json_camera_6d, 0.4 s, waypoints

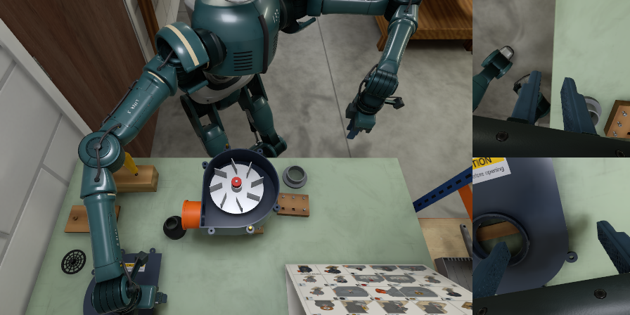R -248 379 723, 1 50 87, 100 1 -2, 96. L 371 -84 866, 0 49 87, -19 85 -48, 24. Base. Camera 1635, -1 -50 -87
{"right": {"position": [-0.248, 0.379, 0.723], "rotation": [0.019, -0.868, 0.496, 1.000, 0.011, -0.017], "gripper": 0.096}, "left": {"position": [0.371, -0.084, 0.866], "rotation": [0.981, 0.165, -0.098, -0.192, 0.853, -0.484], "gripper": 0.024}, "base": [0.000, 0.000, 0.000]}

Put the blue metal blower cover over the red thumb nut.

{"right": {"position": [-0.247, 0.380, 0.723], "rotation": [0.019, -0.868, 0.497, 1.000, 0.012, -0.017], "gripper": 0.096}, "left": {"position": [0.371, -0.084, 0.866], "rotation": [0.981, 0.166, -0.098, -0.192, 0.854, -0.484], "gripper": 0.024}, "base": [-0.006, -0.007, 0.002]}
